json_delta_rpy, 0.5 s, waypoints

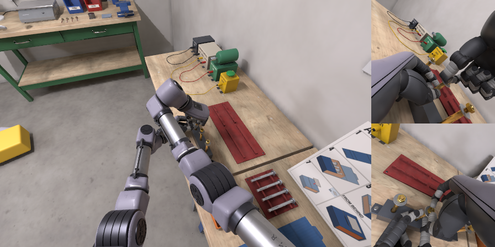R 653 -192 898, 0 0 -100, -12 -99 0, 3, tips 16 33 107, 22 57 110, 5 45 63, -12 43 55, -28 40 51. L 661 -181 870, -24 -96 -16, -97 25 0, 4, tips 15 -38 124, 21 -57 125, 5 -57 125, -12 -43 56, -28 -41 51. Base. Head -16 52. Camera 233 -20 1457, 60 -17 -78, -27 -96 0

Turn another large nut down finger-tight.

{"right": {"position": {"x": -1.2, "y": -0.1, "z": -1.3}, "rotation": {"roll": 0.0, "pitch": 0.1, "yaw": 0.3}, "grip": 0.14, "thumb": {"thumb_x": -0.1, "thumb_y": -7.5, "thumb_z": 1.0}, "index": {"index_x": 1.1, "index_y": 7.8, "index_z": 0.1}, "middle": {"middle_x": 0.0, "middle_y": -1.5, "middle_z": 6.6}, "ring": {"ring_x": 0.0, "ring_y": -1.1, "ring_z": 5.6}, "little": {"little_x": 0.0, "little_y": -1.0, "little_z": 4.0}}, "left": {"position": {"x": -1.4, "y": -1.0, "z": -0.4}, "rotation": {"roll": 0.0, "pitch": 0.1, "yaw": 0.0}, "grip": 0.00, "thumb": {"thumb_x": 1.9, "thumb_y": -12.7, "thumb_z": -4.1}, "index": {"index_x": -1.0, "index_y": 10.6, "index_z": -4.0}, "middle": {"middle_x": 0.0, "middle_y": 4.0, "middle_z": -1.7}, "ring": {"ring_x": 0.1, "ring_y": -0.1, "ring_z": 0.0}, "little": {"little_x": 0.2, "little_y": -0.1, "little_z": 0.0}}, "base": {"forward": 0.1, "left": 0.0, "turn_left": 0.0}}
